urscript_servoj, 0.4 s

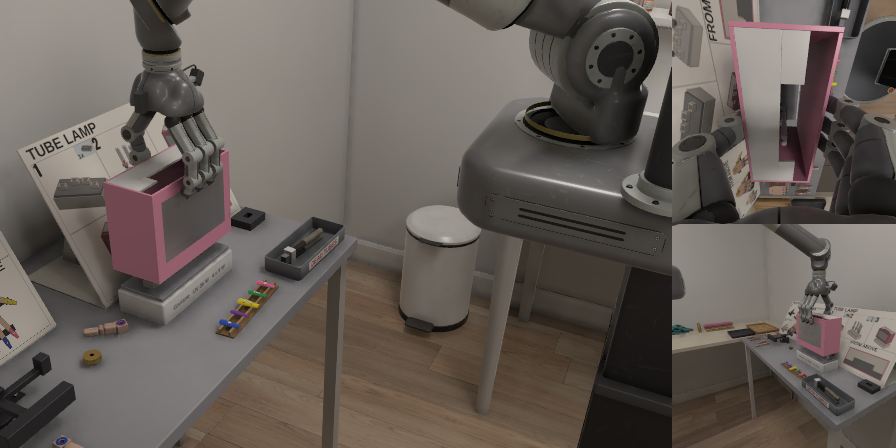R joints -33 60 -48 87 33 68 132, 679 24 235, -1 1 -100, -100 2 1, 90, tips 0 -59 176, 30 54 178, 0 54 178, -30 54 178. Torso joints 930. Camera -40 930 765, 36 -80 -48, -90 -43 4
servoj([-0.5773, 1.0513, -0.8460, 1.5117, 0.5704, 1.1806, 2.3123])
rq_move(104)
set_thumb([0.000, -0.059, 0.176])
set_index([0.030, 0.054, 0.178])
set_middle([0.000, 0.054, 0.178])
set_ring([-0.030, 0.054, 0.178])
set_torso([0.930])

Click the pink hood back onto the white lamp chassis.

servoj([-0.5706, 1.0733, -0.8313, 1.5162, 0.6029, 1.1475, 2.3092])
rq_move(129)
set_thumb([0.000, -0.034, 0.173])
set_index([0.030, 0.041, 0.177])
set_middle([0.000, 0.040, 0.177])
set_ring([-0.030, 0.041, 0.177])
